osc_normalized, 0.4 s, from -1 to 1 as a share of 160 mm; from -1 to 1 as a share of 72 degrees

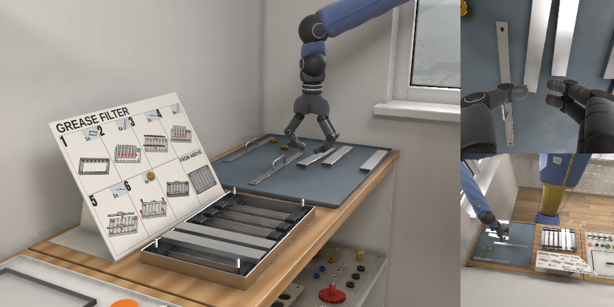R 705 -429 54, 0 0 -100, -100 -7 0, 30, tips 0 -27 159, 15 25 160, -15 26 160. Base. Camera 56 973 488, 54 -80 -28, -83 -56 -1

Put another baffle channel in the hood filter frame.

[0.058, -0.485, 0.000, 0.006, 0.001, -0.064, 0.61, 0.000, 0.000, 0.000, 0.000, 0.000, 0.000, 0.000, 0.000, 0.000, 0.000, 0.000, 0.000]
